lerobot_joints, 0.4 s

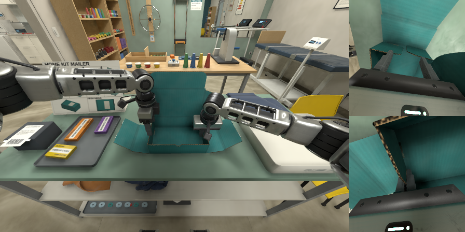R joints 69 34 -79 96 62 -84 60, 497 -134 24, 22 0 -98, 0 100 0, 2. L joints 97 27 -105 89 95 -78 -29, 487 102 90, 4 0 -100, 100 0 4, 72. Torso joints 326. Base. Head 0 40. Camera 124 0 449, 77 0 -64, 0 -100 0
{"right_j1.pos": 69.1, "right_j2.pos": 34.2, "right_j3.pos": -79.3, "right_j4.pos": 95.7, "right_j5.pos": 61.9, "right_j6.pos": -84.1, "right_j7.pos": 60.4, "right_grip.pos": 2, "left_j1.pos": 97.4, "left_j2.pos": 26.6, "left_j3.pos": -104.6, "left_j4.pos": 88.6, "left_j5.pos": 95.1, "left_j6.pos": -78.0, "left_j7.pos": -29.3, "left_grip.pos": 65, "t1.pos": 326.2, "forward.pos": 0.0, "left.pos": 0.0, "turn_left.pos": 0.0, "pan.pos": 0.0, "tilt.pos": 40.0}

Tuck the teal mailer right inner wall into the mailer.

{"right_j1.pos": 68.6, "right_j2.pos": 33.7, "right_j3.pos": -79.7, "right_j4.pos": 94.5, "right_j5.pos": 62.0, "right_j6.pos": -83.7, "right_j7.pos": 59.8, "right_grip.pos": 16, "left_j1.pos": 95.4, "left_j2.pos": 25.6, "left_j3.pos": -105.1, "left_j4.pos": 85.8, "left_j5.pos": 94.0, "left_j6.pos": -76.5, "left_j7.pos": -30.8, "left_grip.pos": 66, "t1.pos": 325.2, "forward.pos": -0.1, "left.pos": 0.0, "turn_left.pos": 0.0, "pan.pos": -0.1, "tilt.pos": 40.0}
